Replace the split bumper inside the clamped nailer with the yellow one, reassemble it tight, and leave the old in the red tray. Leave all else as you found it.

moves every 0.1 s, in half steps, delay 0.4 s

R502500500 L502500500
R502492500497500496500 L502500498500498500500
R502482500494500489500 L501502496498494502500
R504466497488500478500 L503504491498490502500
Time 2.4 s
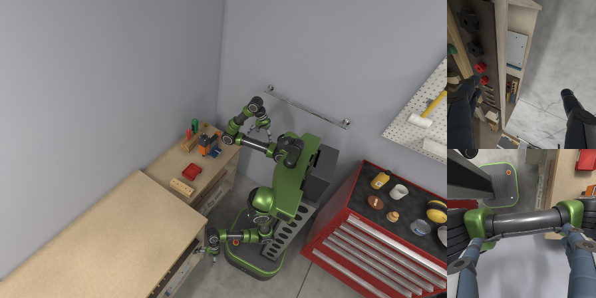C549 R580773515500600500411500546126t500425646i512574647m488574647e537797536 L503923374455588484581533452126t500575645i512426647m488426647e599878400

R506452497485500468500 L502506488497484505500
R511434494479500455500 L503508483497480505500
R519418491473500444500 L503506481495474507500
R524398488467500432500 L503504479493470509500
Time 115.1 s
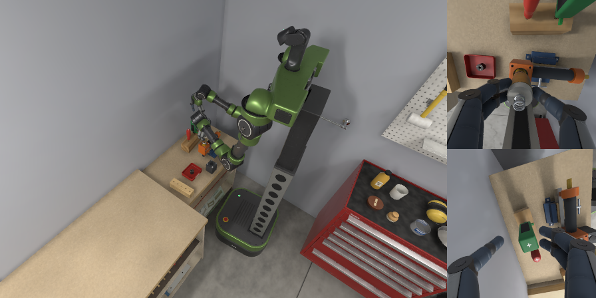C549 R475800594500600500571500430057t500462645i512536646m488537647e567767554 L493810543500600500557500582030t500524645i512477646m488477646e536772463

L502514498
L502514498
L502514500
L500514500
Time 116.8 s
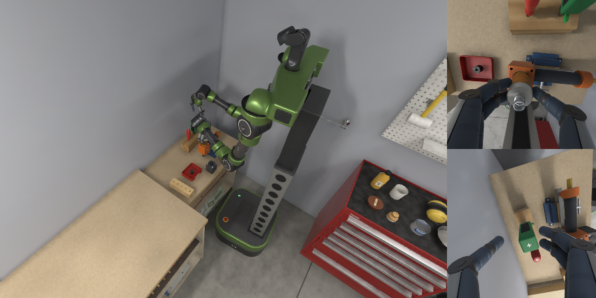C549 R475800594500600500571500430057t500462645i512536646m488537647e567767554 L493817543498600501557500582030t500524645i512477646m488477646e538772461

L504502497
L505500495
L507500495
L505500495498500500500
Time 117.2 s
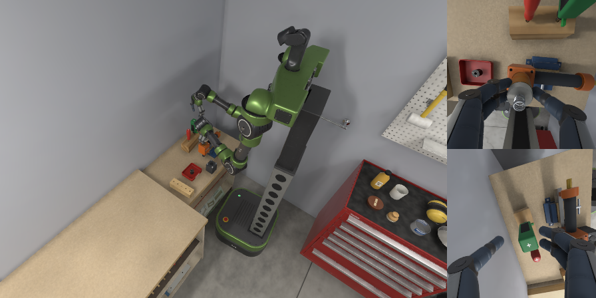C549 R476800594500600500571500430057t500462645i512536646m488537647e567767554 L493818543491599506557500582030t500524645i512477646m488477646e541773457

L504500497497500496500
L498500500495500493500
L496500503492500489500
L495502505490500485500
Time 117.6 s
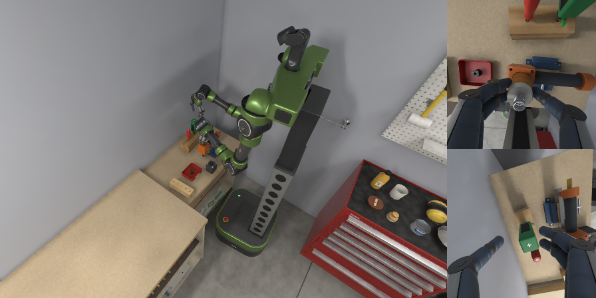C549 R475800594500600500571500430057t500462645i512536646m488537647e567767554 L494819542490599507557500582030t500524645i512477646m488477646e542773456

L495502505490500485500
L494504503492500489500
L498506500
L500508500
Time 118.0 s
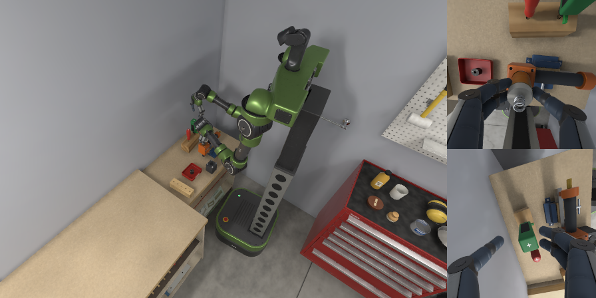C549 R475800594500600500571500430057t500462645i512536646m488537647e567767554 L494819542493600505557500582030t500524645i512477646m488477646e540773458

L500510500
hold
hold
hold
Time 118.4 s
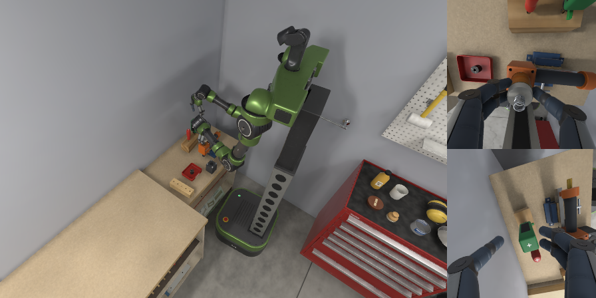C549 R475800594500600500571500430057t500462645i512536646m488537647e567767554 L493820543500600500557500582030t500524645i512477646m488477646e537772462

hold
L502500498t500492498i500506499m500507498
Lt500497499i500502499m500502499
Lt500501500i500499500m500499500
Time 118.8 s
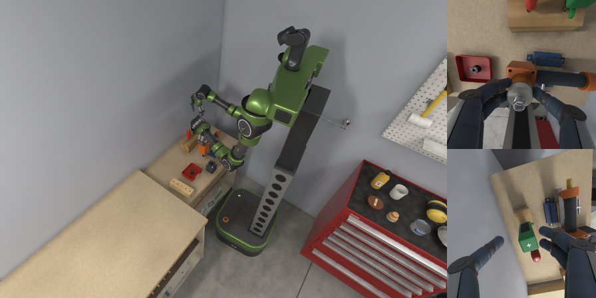C549 R475800594500600500571500430057t500462645i512536646m488537647e567767554 L493821543500600500557500582030t500524645i512477646m488477646e537772462

Lt500502500i500498500m500498500
Lt500503500i500497500m500497500
Lt500504500i500496500m500496500
Lt500505500i500495500m500495500
hold
Lm500497500
hold
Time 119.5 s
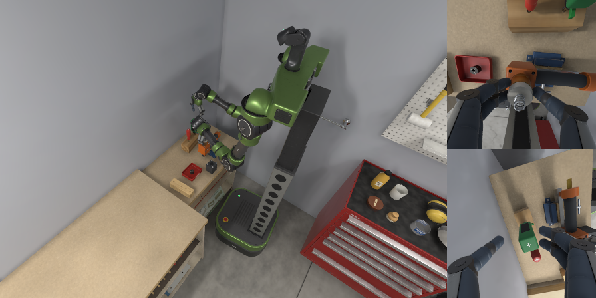C549 R475800594500600500571500430057t500462645i512536646m488537647e567767554 L493821543500600500557500582035t500526645i512474646m488474646e537772462

L502498500t500501501i500499501
L502492500
L502484500
L502468500
L502452498
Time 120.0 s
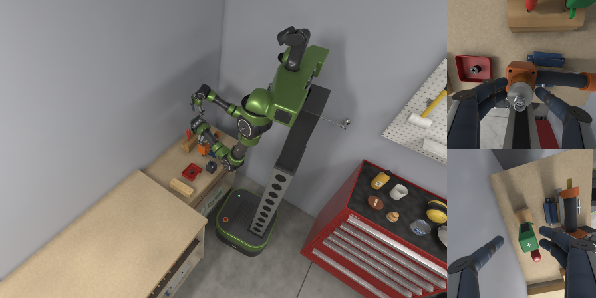C549 R475800594500600500571500430057t500462645i512536646m488537647e567767554 L493821543500600500557500582044t500531645i512470646m488470646e537772462

L502434498
L503428495t500504500i500496500m500496501
L512446476t500512500i500488500m500488501
L525478454t500514500i500486500m500486500
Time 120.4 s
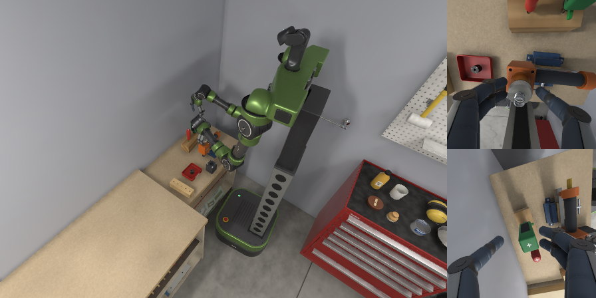C549 R475800594500600500571500430057t500462645i512536646m488537647e567767554 L493819543500600500557500582046t500532646i512469647m488469646e537772462

L537524429
L545562414500502500500
L548586405
L547594403
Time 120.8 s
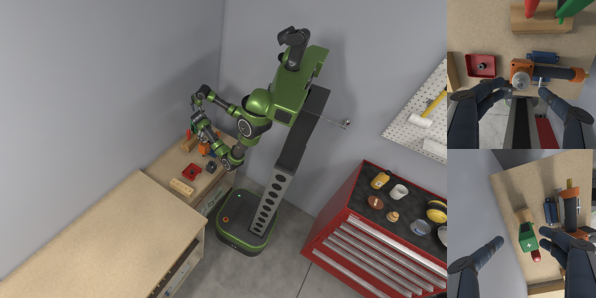C549 R475800594500600500571500430057t500462645i512536646m488537647e567767554 L493809542500600500557500582060t500539646i512462647m488462647e536772462

L547598403m500499500
L546598410
L537592427
L527584451
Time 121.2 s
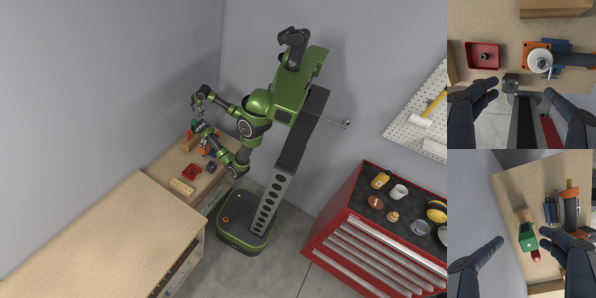C549 R476800594500600500571500430057t500462645i512536646m488537647e567767554 L500818529500600500558500581075t500546646i512455647m488455647e545774452

L514564473
L508544489
L503524495
L502512498
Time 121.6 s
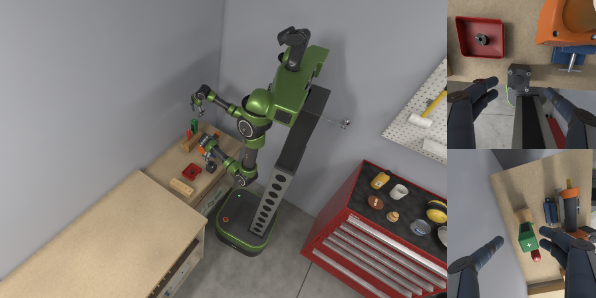C549 R475800594500600500571500430057t500462645i512536646m488537647e567767554 L506831517500600500558500581075t500546646i512455647m488454647e555774440

hold
L502502500
L502500500
hold
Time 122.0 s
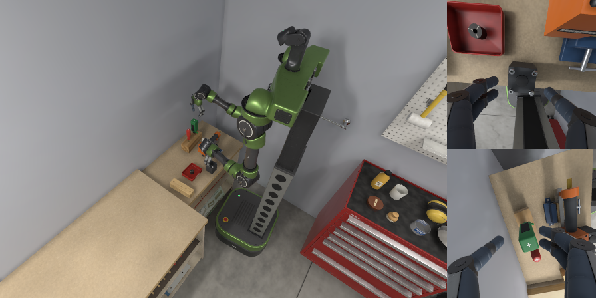C549 R475800594500600500571500430057t500462645i512536646m488537647e567767554 L508840514500600500558500581075t500546646i512455647m488454647e557774438

hold
L502514500
L502532502
L502550502
L502560500t500496500i500504500m500504500
L500558500m500505500
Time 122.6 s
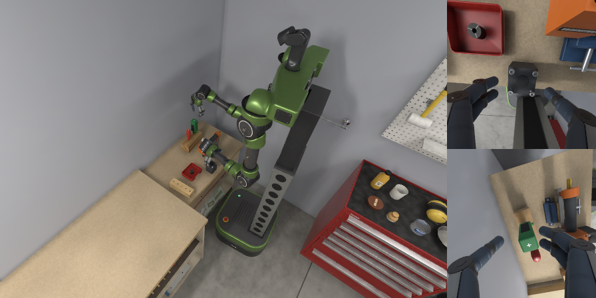C549 R475800594500600500571500430057t500462645i512536646m488537647e567767554 L508841514500600500558500581075t500546646i512455647m488454647e557774438

L502552498t500496500i500505500m500505500
L502538498t500495500i500505500m500505500
L502528498t500495500i500505500m500505500
L502518500t500495500i500505500m500505500
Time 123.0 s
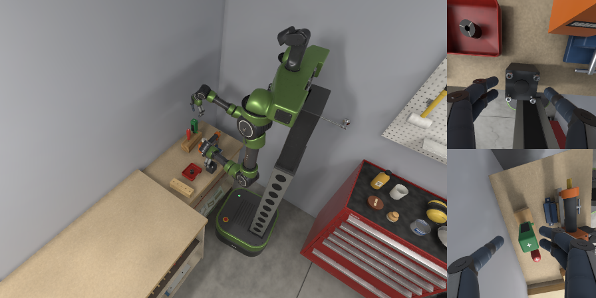C549 R475800594500600500571500430057t500462645i512536646m488537647e567767554 L508847514500600500558500581074t500546646i512455647m488455647e556774439

Lt500495500i500505500m500505500
Lt500495500i500505500m500505500
L502502500t500499500i500505500m500505500
Lt500496499i500503499m500503500
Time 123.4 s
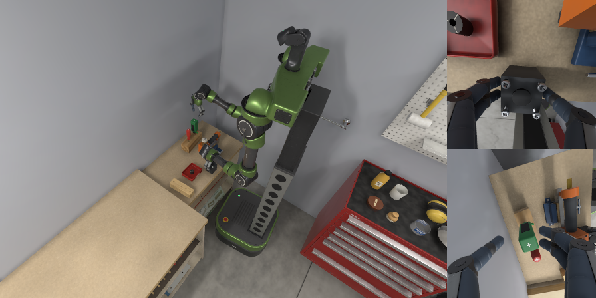C549 R475800594500600500571500430057t500462645i512536646m488537647e567767554 L508854514500600500558500581062t500540646i512461647m488461647e555774440

Lt500489498i500508499m500508499
Lt500482496i500513498m500512498
Lt500482495i500514497m500514497
Lt500481495i500515497m500515497
Lt500482496
hold
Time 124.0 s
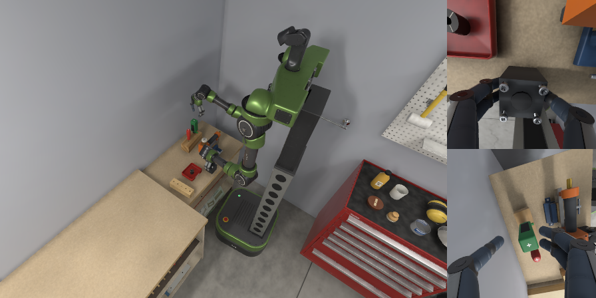C549 R475800594500600500571500430057t500462645i512536646m488537647e567767554 L508856514500600500558500581054t500536646i512465647m488465647e555774440

hold
L500494498
L500486498
L500474498
L502460500
L502446500
L502428500
L502404502
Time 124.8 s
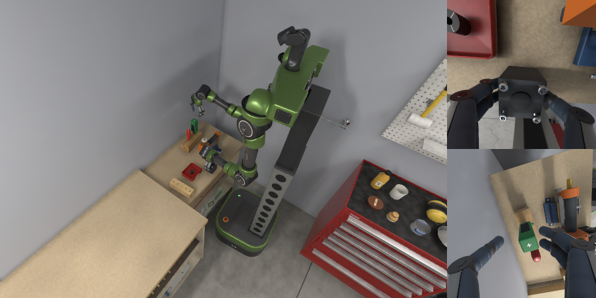C549 R475800594500600500571500430057t500462645i512536646m488537647e567767554 L508855514500600500558500581052t500535645i512465647m488465646e555774440

L501384504
L496368511
L491362518
L485360531
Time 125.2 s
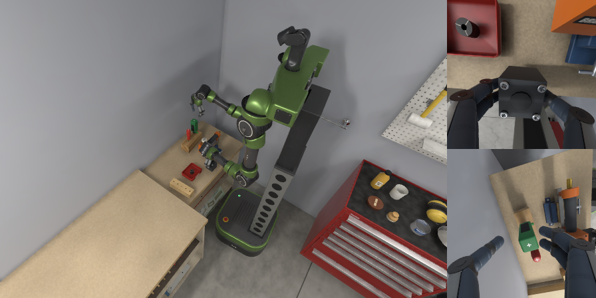C549 R475800594500600500571500430057t500462645i512536646m488537647e567767554 L508847514500600500558500581052t500535645i512465647m488465646e556774439

L478362542
L473370557
L466378568
L460386581
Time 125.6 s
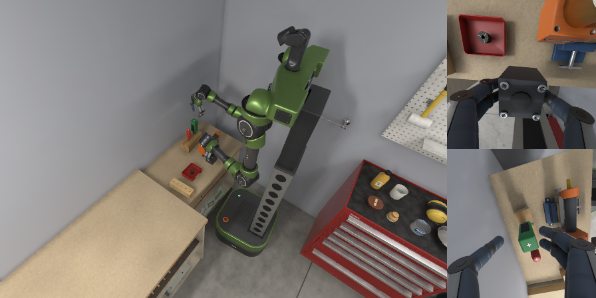C549 R475800594500600500571500430057t500462645i512536646m488537647e567767554 L507830515500600500558500581052t500535645i512465647m488465646e557774438

L455394588
L452408595
L454430592
L465476572500498500500
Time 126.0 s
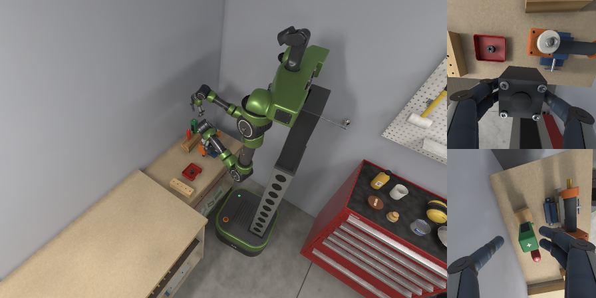C549 R475800594500600500571500430057t500462645i512536646m488537647e567767554 L502807525500600500558500581052t500535645i512465647m488465646e549774447

L479518546
L491538520
L499534506
L502520500
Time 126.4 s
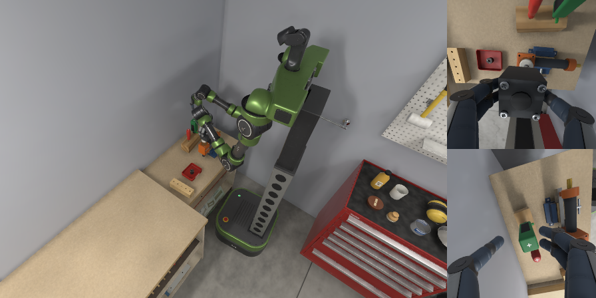C549 R475800594500600500571500430057t500462645i512536646m488537647e567767554 L494794539500600500558500581052t500535645i512465647m488465646e536772462

L502510498
hold
hold
hold
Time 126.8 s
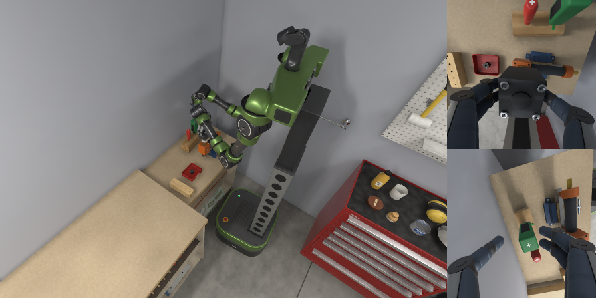C549 R475800594500600500571500430057t500462645i512536646m488537647e567767554 L492799543500600499557500582052t500535645i512465647m488465646e534771466

hold
L502506498
L503514495500502502500
L503522493502502500500
L501526494
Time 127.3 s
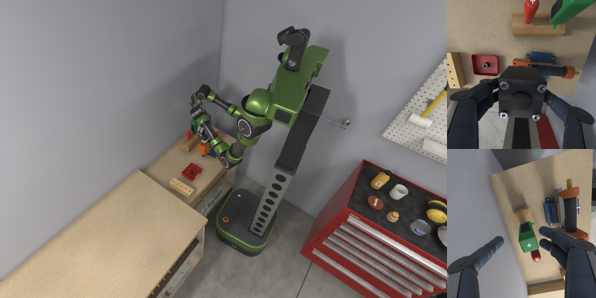C549 R475800594500600500571500430057t500462645i512536646m488537647e567767554 L492800543500600499557500582052t500535645i512465647m488465646e534771465

L499524494504500497500
L499522494506500497500
L499518494509500494500
L497514492511500492500
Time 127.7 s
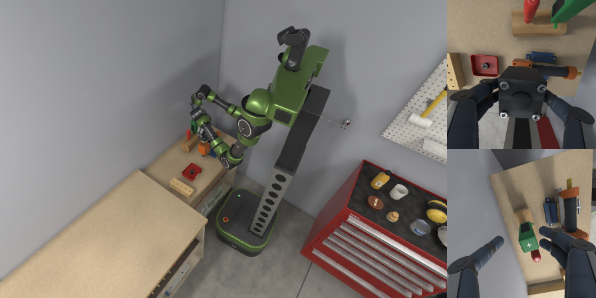C549 R475800594500600500571500430057t500462645i512536646m488537647e567767554 L492802543500600500558500581052t500535645i512465647m488465646e535771465

L497510492
L499506494507500495500
L500504498
L502502500502500500500
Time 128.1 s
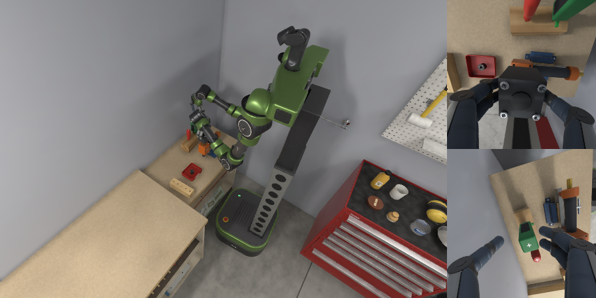C549 R475800594500600500571500430057t500462645i512536646m488537647e567767554 L492806542502600503558496581052t500535645i512465647m488465646e535772463

L505500503
L507498503498500502500
L509498505495500505500
L507496505489500508500
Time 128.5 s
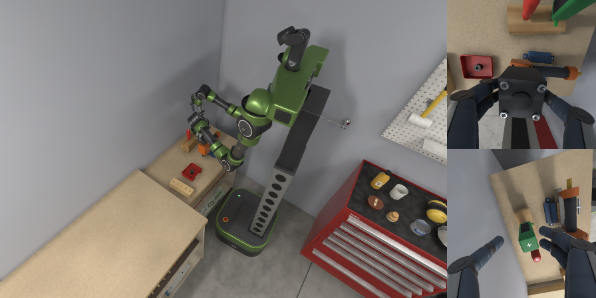C549 R475800594500600500571500430057t500462645i512536646m488537647e567767554 L491808542505600507558492581052t500535645i512465647m488465646e536772461

L507498505487500508500
L505500505489500508500
L504504501
L502506498
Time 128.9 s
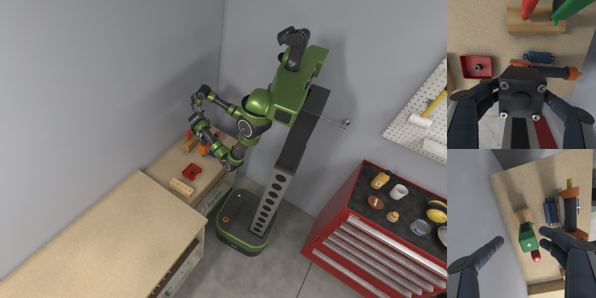C549 R475800594500600500571500430057t500462645i512536646m488537647e567767554 L492808543503600505558494581052t500535645i512465647m488465646e536772461

L502506498
hold
hold
hold
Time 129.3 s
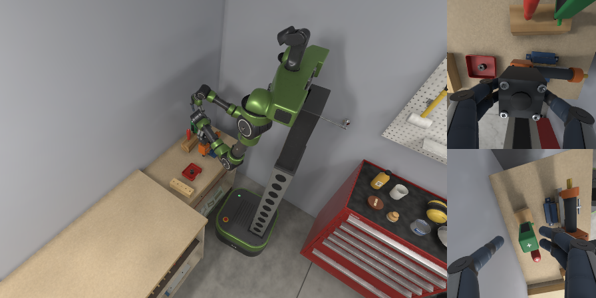C549 R475800594500600500571500430057t500462645i512536646m488537647e567767554 L492809543500600500558500581052t500535645i512465647m488465646e536771463

L502496498
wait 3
L502506498
L500516498
L500526498
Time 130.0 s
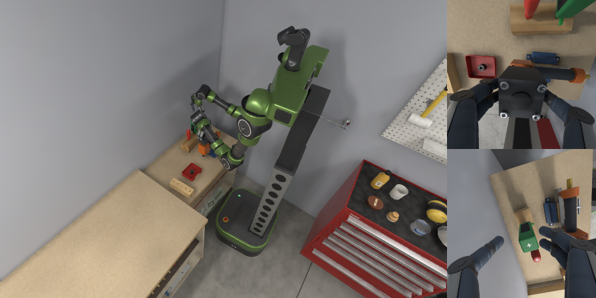C549 R475800594500600500571500430057t500462645i512536646m488537647e567767554 L492810543500600500558501581052t500535645i512465647m488465646e536772463

L500528498
L502526498
L502520498
L502514498
L502512498t500487498i500512498m500512498
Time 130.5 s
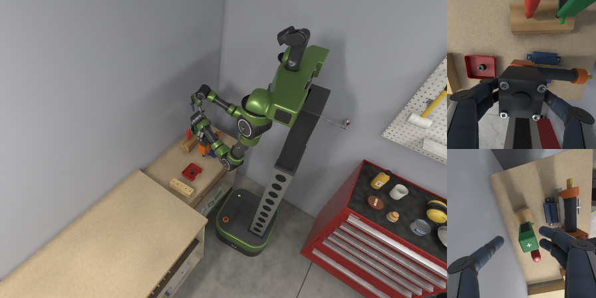C549 R475800594500600500571500430057t500462645i512536646m488537647e567767554 L492812543500600499558501581052t500535645i512465647m488465646e536772463

Lt500496499i500504499m500504499
Lt500501500i500499500m500499500
Lt500502500i500498500m500498500
Lt500502500i500497500m500497500
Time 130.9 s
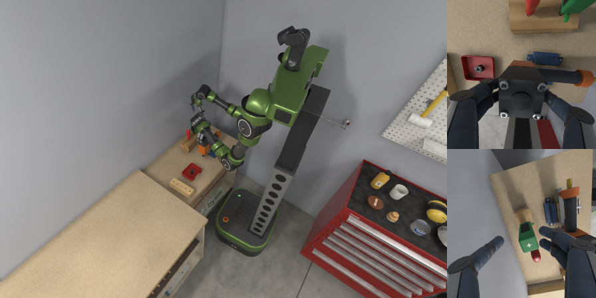C549 R475800594500600500571500430057t500462645i512536646m488537647e567767554 L492816543500600500558501581052t500535645i512465647m488465646e536772462

Lt500503500i500496500m500496500
Lt500505500i500496500m500496500
Lt500504500
hold
hold
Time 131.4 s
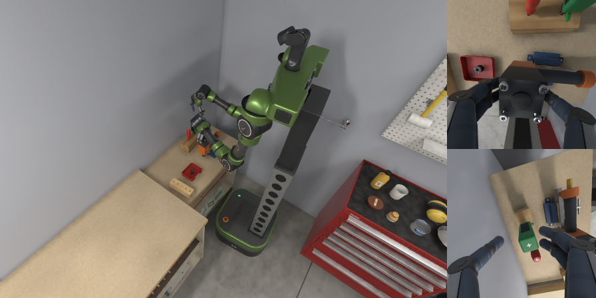C549 R475800594500600500571500430057t500462645i512536646m488537647e567767554 L492817543499600500558501581057t500538645i512463647m488463646e536772462

L502498500
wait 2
R498498488500496500500 L502492500t500508500i500492500m500491500
R492498477500490500500 L502486498t500516500i500483500m500483500
R486498464500480500500 L502472498t500523500i500476500m500476500
R483498456500476500500 L502460498t500525500i500478500m500478500
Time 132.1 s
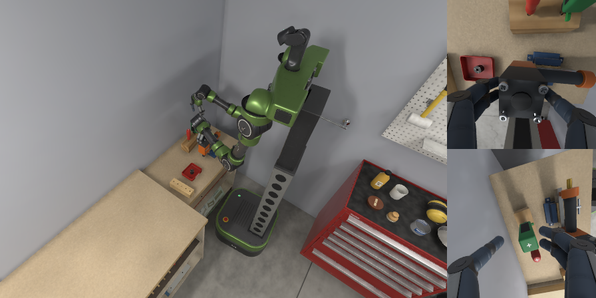C549 R475800594500600500571500430057t500462645i512536646m488537647e567767554 L492817543500600500558501581065t500542645i512459647m488460646e536772462

R483506456500476500500 L502446498t500516501m500487501
R486516464500480500500 L502434498502500500500t500509500i500490499m500490499
R492522477 L499430492509498494500t500504500
R498522488 L497432484519494491500
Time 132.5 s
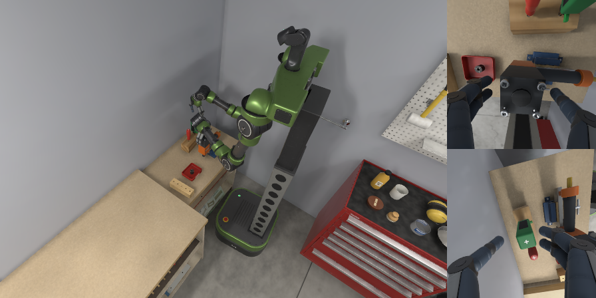C549 R474800591500600500575500434057t500462645i512536646m488537647e567767554 L492815543499600500558501581104t500561646i512440647m488440647e536772462

R501516494 L496450474530492485500m500498500
L495470468538490482500
L494486464541488479500
R502500498 L492492463545488479500
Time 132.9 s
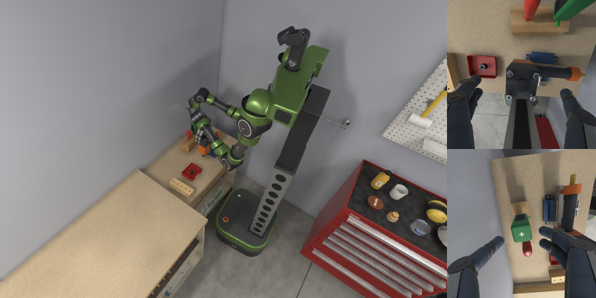C549 R472802586500600500581500442057t500462645i512536646m488537647e567767552 L492805542501600502558498582126t500575646i512427646m488427646e536772463

L494496462545486479500
L494496462545486479500
L494498464545486479500
L494498464545488479500
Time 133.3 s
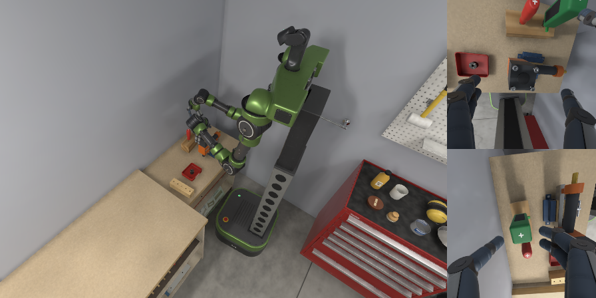C549 R472804585500600500582500442057t500462645i512536646m488537647e568767552 L491800538510597522552476582126t500575646i512426646m488426646e538773457

L494498464545488479500
L494498464545488479500
L494498464545488479500
L494498464545486479500
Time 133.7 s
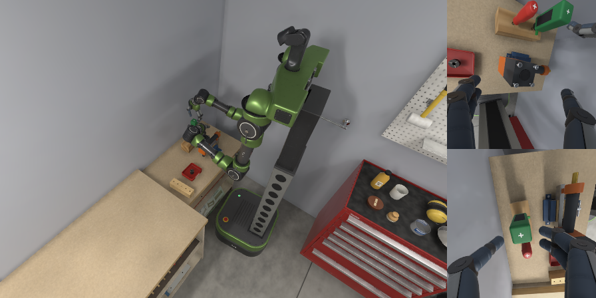C549 R472804585500600500582500442057t500462645i512536646m488537647e568767552 L490799533518587546542451576126t500575646i512426646m488426647e544774449

L494498464545486479500
L496498464545486479500
L495500466545488479500
L495500468541488479500
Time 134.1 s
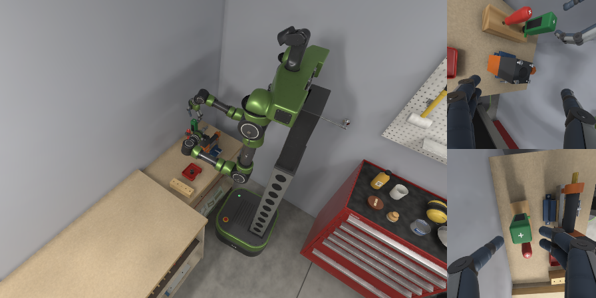C549 R472804585500600500582500442057t500462645i512536646m488537647e568767552 L489799528524570567530429564126t500575646i512426646m488426647e549774445

L496500474536490482500
L497498480526492488500
hold
L501498494508498497500
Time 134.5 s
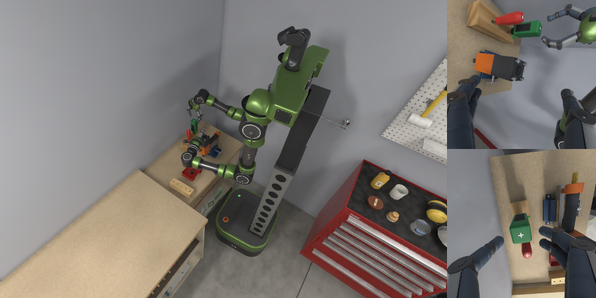C549 R472804585500600500582500442057t500462645i512536646m488537647e568767552 L488798523525549584517413546126t500575646i512426646m488426647e553774444

hold
hold
hold
R498518498
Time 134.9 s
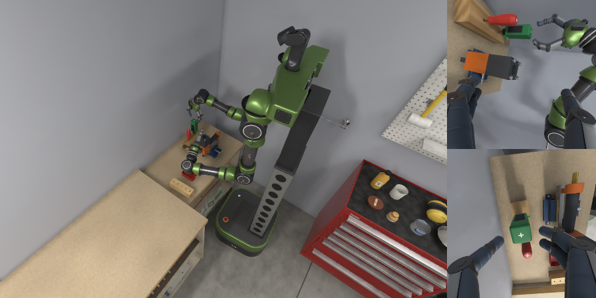C549 R472804585500600500582500442057t500462645i512536646m488537647e568767552 L488798521525535590509406534126t500575646i512426646m488426647e554774444

R495542497500498500500
R497570494
R499588496
R502594498
R502592500t500504500i500496500m500496500
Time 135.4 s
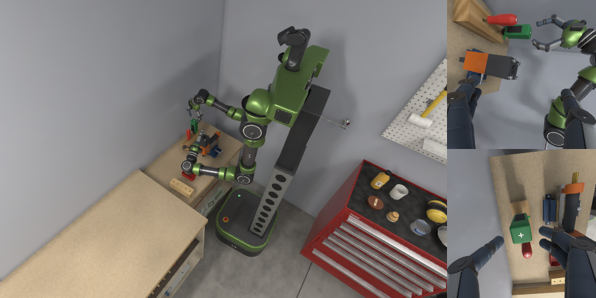C549 R472804585500600500582500442057t500462645i512536646m488537647e568767552 L488798520525534591509406533126t500575646i512426646m488426647e554774444

R504578499t500505500i500495500m500495500
R502560500t500505500m500495500
R502540500t500505500i500495500m500495500
R502526500t500505500i500495500m500495500
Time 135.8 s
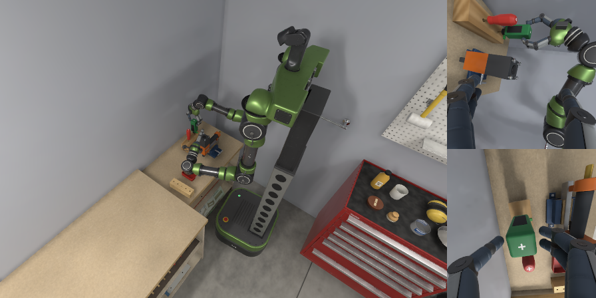C549 R471816585500600500582500443057t500462645i512536646m488537647e568768552 L488798520525534591509406533126t500575646i512426646m488426647e554774444

R502516500t500505500i500495500m500494500
R502510500t500505500i500495500m500494500
Rt500505500i500495500m500500499
Rt500505499i500497500m500496499
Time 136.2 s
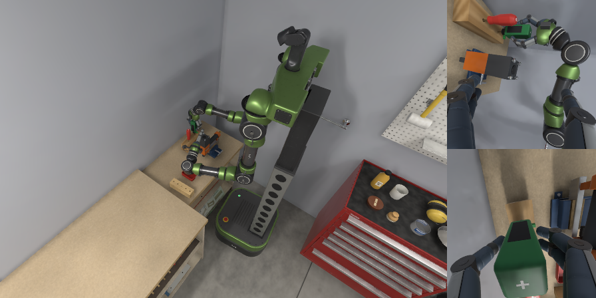C549 R471827585500600500582500443047t500468645i512532646m488532647e569768552 L488798520525534591509406533126t500575646i512426646m488426647e554774444

Rt500515495i500490497m500487496
Rt500524490i500482494m500479494
Rt500525489i500479493m500478493
Rt500525490m500477493
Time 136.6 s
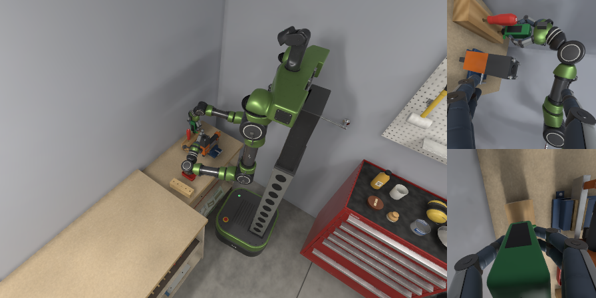C549 R471829585500600500582500443039t500472646i512528646m488529647e569768552 L488798520525534591509406533126t500575646i512426646m488426647e554774444

hold
Rt500524491
hold
hold
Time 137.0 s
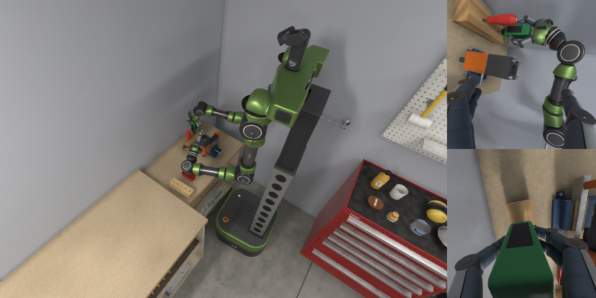C549 R471830585500600500582500443036t500474644i512527646m488528646e568768552 L488798520525534591509406533126t500575646i512426646m488426647e554774444

R502500500
hold
hold
hold
